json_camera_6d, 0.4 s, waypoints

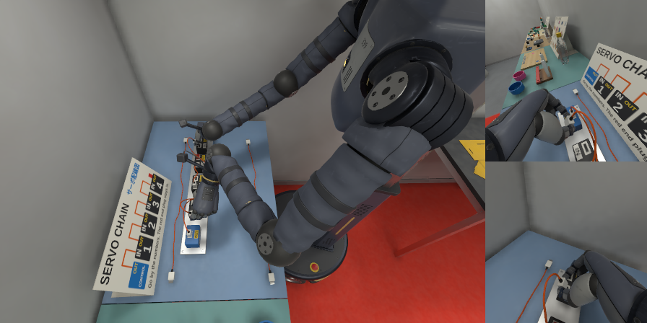R -204 -92 996, -42 54 73, -2 -81 59, 6, tips 15 32 124, 15 61 126, 7 45 63, -10 43 56, -22 42 51. L -164 169 748, -42 54 73, -2 -81 59, 6, tips 15 -33 124, 15 -62 126, 7 -45 64, -10 -43 57, -22 -42 52. Base. Camera 1560, 2 -59 -81
{"right": {"position": [-0.204, -0.092, 0.996], "rotation": [-0.905, -0.231, -0.356, -0.025, -0.808, 0.588], "gripper": 0.006, "thumb": [0.015, 0.032, 0.124], "index": [0.015, 0.061, 0.126], "middle": [0.007, 0.045, 0.063], "ring": [-0.010, 0.043, 0.056], "little": [-0.022, 0.042, 0.051]}, "left": {"position": [-0.164, 0.169, 0.748], "rotation": [-0.906, -0.231, -0.354, -0.025, -0.807, 0.590], "gripper": 0.006, "thumb": [0.015, -0.033, 0.124], "index": [0.015, -0.062, 0.126], "middle": [0.007, -0.045, 0.064], "ring": [-0.010, -0.043, 0.057], "little": [-0.022, -0.042, 0.052]}, "base": [0.000, 0.000, 0.000]}

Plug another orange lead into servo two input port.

{"right": {"position": [-0.204, -0.086, 1.001], "rotation": [-0.904, -0.224, -0.365, -0.039, -0.806, 0.591], "gripper": 0.000, "thumb": [0.017, 0.047, 0.120], "index": [0.017, 0.047, 0.121], "middle": [0.006, 0.045, 0.063], "ring": [-0.010, 0.042, 0.057], "little": [-0.022, 0.042, 0.052]}, "left": {"position": [-0.164, 0.169, 0.748], "rotation": [-0.906, -0.231, -0.354, -0.025, -0.807, 0.590], "gripper": 0.000, "thumb": [0.016, -0.041, 0.122], "index": [0.016, -0.052, 0.123], "middle": [0.007, -0.045, 0.064], "ring": [-0.010, -0.043, 0.057], "little": [-0.021, -0.042, 0.052]}, "base": [0.000, 0.000, -0.001]}
